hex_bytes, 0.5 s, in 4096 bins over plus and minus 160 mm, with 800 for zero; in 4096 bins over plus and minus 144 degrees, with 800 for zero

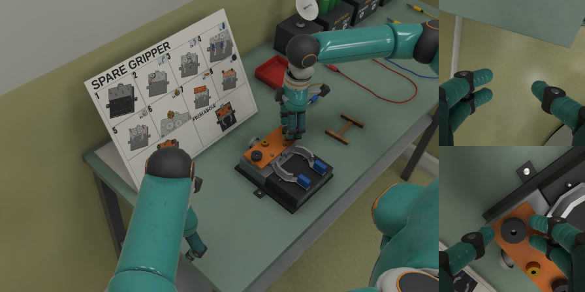R 196 829 793, 0 100 0, 20 0 -98, 35, tips 0 -26 146, 12 25 147, -12 25 147. L -58 776 425, 0 100 0, 84 0 -54, 40, tips 0 29 145, 12 -28 147, -12 -28 146. Base. Camera 915, 2 75 66, 100 -3 0

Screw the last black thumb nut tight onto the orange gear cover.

7EB80D7FB8007FC48BB93800800800800800800800800800800800800800800800AD8800800800800800800800800800800800800
